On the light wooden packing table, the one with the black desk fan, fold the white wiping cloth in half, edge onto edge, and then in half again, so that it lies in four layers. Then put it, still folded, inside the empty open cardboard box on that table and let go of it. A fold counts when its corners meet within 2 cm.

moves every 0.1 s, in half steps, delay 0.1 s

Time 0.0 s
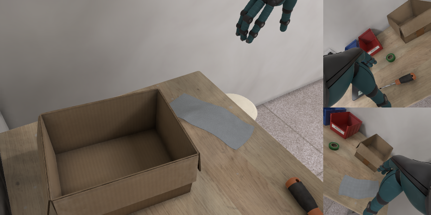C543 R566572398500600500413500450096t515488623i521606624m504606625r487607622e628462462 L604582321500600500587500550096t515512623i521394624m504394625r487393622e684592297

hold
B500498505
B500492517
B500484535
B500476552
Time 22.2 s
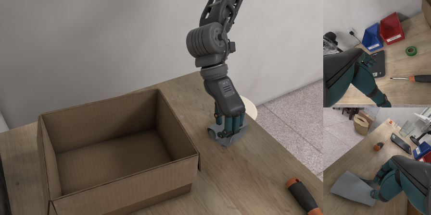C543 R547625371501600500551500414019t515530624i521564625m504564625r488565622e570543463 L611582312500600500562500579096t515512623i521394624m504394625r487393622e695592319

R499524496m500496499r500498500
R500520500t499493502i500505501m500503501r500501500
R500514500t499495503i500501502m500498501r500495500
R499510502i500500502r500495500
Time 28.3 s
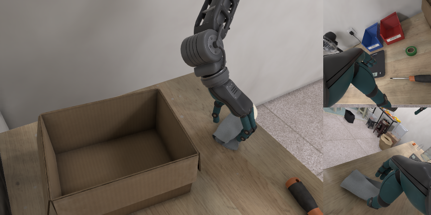C543 R551626372502600499583498444060t515509624i521584626m504584625r487585621e565544456 L611582312500600500562500579096t515512623i521394624m504394625r487393622e695592319

R498530501
R500522500
R500518500t500502500r500497500
R501510498t500506500i500498500m500499500r500495500
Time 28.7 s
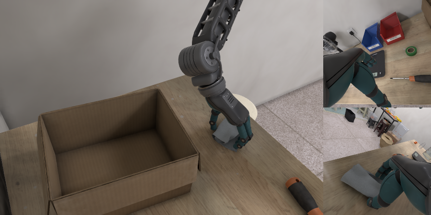C543 R550632371501600499583499444060t515509624i521584626m504584625r487585621e566549454 L611582312500600500562500579096t515512623i521394624m504394625r487393622e695592319

R505502497501500502500t500505500i500496500m500495500
R507500496503500505500i500496500
R507500496506500507500t500503500i500498500m500499500r500497500
R507498496506500509500t500510499i500495499m500498500r500496500
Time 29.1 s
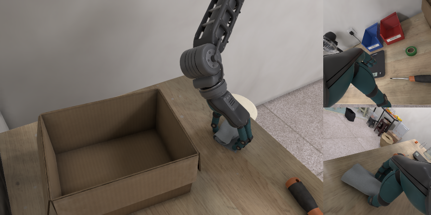C543 R551632371500600500583500444052t515514624i521581626m504581625r487580621e566550454 L611582312500600500562500579096t515512623i521394624m504394625r487393622e695592319

R507498496506500509500t501515498i500493499m500497500
R507498496505500509500t501514498i500492499m500496500r500497500
R507500494504500507500t501510499i500493500m500495500r500496500
R507500496t500507499i500494500m500495500r500495500
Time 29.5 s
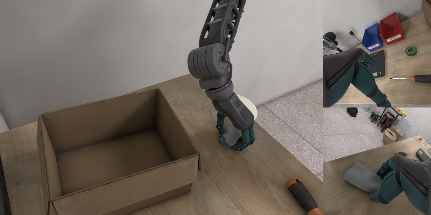C543 R552632370494600504583507444033t516527623i521574625m504577625r487576622e565548454 L611582312500600500562500579096t515512623i521394624m504394625r487393622e695592319

R507500496502500501500t500506499i500494500m500495500r500495500
R505502497t500506499i500494499m500495500r500495500
R505502497t500505499i500495499m500495499r500495500
R505500497t500505499i500496499m500496499r500496500
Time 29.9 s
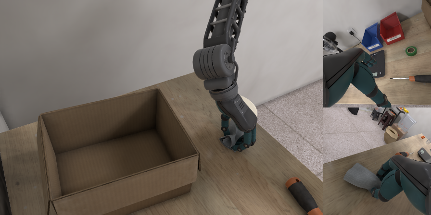C543 R553632369492600505583510444019t516535622i521567624m504571625r487570622e565548453 L611582312500600500562500579096t515512623i521394624m504394625r487393622e695592319

R503500497497500497500i500497500m500497500r500496500
R502496499490500486500t500499501
R502494499483500476500t500497502i500500501r500498500
R502492499480500470500t499494502i500502501m500501501r500501500
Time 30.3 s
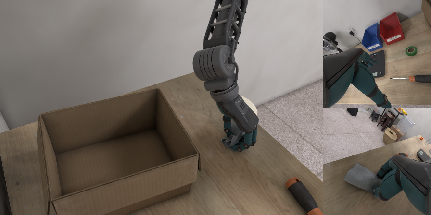C543 R554632368496600503583505444011t516539621i521563624m504566624r487564622e566549453 L611582312500600500562500579096t515512623i521394624m504394625r487393622e695592319

R502492499480500470500t499489502i500506501m500504501r500506500
R500492500482500472500t499486502i500508501m500506501r500509500
R500492500483500476500t500490501m500504500r500506500
R499484498492500488500t500492500i500506500m500504500r500505500
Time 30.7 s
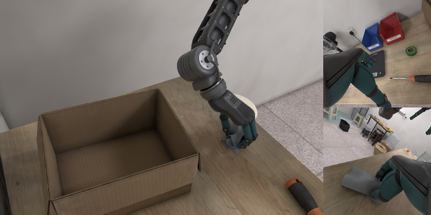C543 R555630368516598489582481445027t515527624i521569625m504570625r487570622e568553453 L611582312500600501562500579096t515512623i521394624m504394625r487393622e695592319

R502474499503498503500m500503500
R501462502510496514500
R504454507511496518500
R509454518512496520500
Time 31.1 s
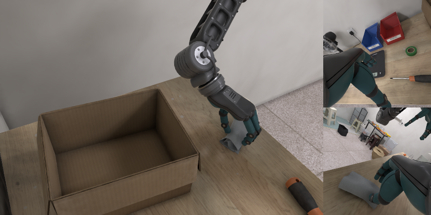C543 R556625368517598488582479447039t515520624i521574625m504574625r487574622e567550454 L611582312500600500562500579096t515512623i521394624m504394625r487393622e695592319

R514462529512494522500e479406522
R517476533511494518500e486418518
R517486531510496514500e501452518
R512494520506498509500e506480513
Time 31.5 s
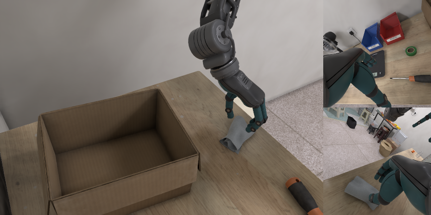C543 R558618373504600497586495449040t515519624i521575625m504574625r487575622e563533458 L611582312500600501562500579096t515512623i521394624m504394625r487393622e695592319

hold
hold
R498498501
R501500502
